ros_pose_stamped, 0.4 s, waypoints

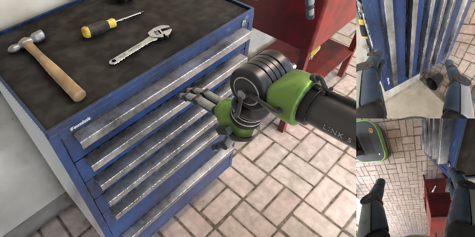R 668 -131 1052, 0 0 -100, 100 0 0, 126, tips 0 -75 146, 12 74 147, -12 74 147. L 615 211 924, 76 0 -64, -64 0 -76, 126, tips 0 73 146, 12 -72 147, -12 -72 147. Camera 303 541 1445, 51 -43 -75, -68 -73 -5
right_pose: {position: {x: 0.6684, y: -0.1315, z: 1.0521}, orientation: {x: -0.707, y: -0.707, z: 0.001, w: 0.001}}
right_gripper: {position: 0.1261}
right_thumb: {thumb_x: 0.0000, thumb_y: -0.0748, thumb_z: 0.1456}
right_index: {index_x: 0.0115, index_y: 0.0736, index_z: 0.1467}
right_middle: {middle_x: -0.0115, middle_y: 0.0736, middle_z: 0.1467}
left_pose: {position: {x: 0.6153, y: 0.2109, z: 0.9240}, orientation: {x: -0.643, y: 0.640, z: -0.299, w: 0.297}}
left_gripper: {position: 0.1261}
left_thumb: {thumb_x: 0.0000, thumb_y: 0.0727, thumb_z: 0.1461}
left_index: {index_x: 0.0115, index_y: -0.0717, index_z: 0.1471}
left_middle: {middle_x: -0.0115, middle_y: -0.0716, middle_z: 0.1472}

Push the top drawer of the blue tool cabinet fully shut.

right_pose: {position: {x: 0.6693, y: -0.1317, z: 1.0515}, orientation: {x: -0.707, y: -0.707, z: 0.002, w: 0.001}}
left_pose: {position: {x: 0.5881, y: 0.2108, z: 0.9338}, orientation: {x: -0.642, y: 0.640, z: -0.299, w: 0.298}}
left_thumb: {thumb_x: 0.0000, thumb_y: 0.0743, thumb_z: 0.1455}
left_index: {index_x: 0.0115, index_y: -0.0740, index_z: 0.1461}
left_middle: {middle_x: -0.0115, middle_y: -0.0739, middle_z: 0.1462}
